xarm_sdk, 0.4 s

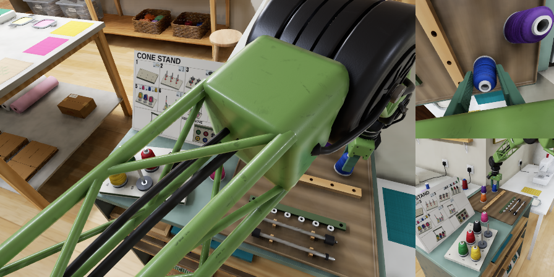R 1027 -410 48, 0 0 -100, 100 10 0, 46. Camera 435 -260 683, 60 34 -73, 44 -90 -6
arm.set_servo_cartesian([1027.4, -409.6, 47.8, -179.8, 0.0, 95.5])
arm.set_gripper_position(374)

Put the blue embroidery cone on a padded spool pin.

arm.set_servo_cartesian([1027.2, -409.5, 113.3, -179.8, 0.0, 95.5])
arm.set_gripper_position(304)
